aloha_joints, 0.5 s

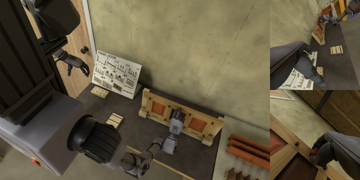R joints 10 14 49 2 69 6, 563 -397 233, 100 0 0, 0 13 99, 21, tips 15 29 124, 22 64 125, 5 65 125, -12 43 56, -28 40 51. L joints 22 41 107 -107 96 143, 440 260 374, 0 1 -100, -50 87 1, 96, tips 15 12 123, 26 -105 124, 5 -106 125, -16 -106 122, -40 -102 103. Torso joints 730. Base. Camera -133 -411 1141, 60 28 -74, 45 -89 2
[0.376, 0.715, 1.870, -1.868, 1.679, 2.490, 1.00, 0.015, 0.012, 0.123, 0.026, -0.105, 0.124, 0.005, -0.106, 0.125, -0.016, -0.106, 0.122, -0.040, -0.102, 0.103, 0.169, 0.251, 0.853, 0.039, 1.196, 0.100, 0.22, 0.015, 0.029, 0.124, 0.022, 0.064, 0.125, 0.005, 0.065, 0.125, -0.012, 0.043, 0.056, -0.028, 0.040, 0.051, 0.730, 0.000, 0.000, 0.000]

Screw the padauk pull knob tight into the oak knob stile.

[0.375, 0.713, 1.870, -1.868, 1.679, 2.490, 1.00, 0.015, 0.012, 0.123, 0.026, -0.105, 0.124, 0.005, -0.106, 0.125, -0.016, -0.106, 0.122, -0.040, -0.102, 0.103, 0.021, 0.131, 1.377, 0.859, 0.748, 0.192, 0.06, 0.019, 0.063, 0.109, 0.021, 0.047, 0.119, 0.005, 0.047, 0.117, -0.012, 0.044, 0.056, -0.027, 0.040, 0.051, 0.730, 0.000, 0.000, 0.000]
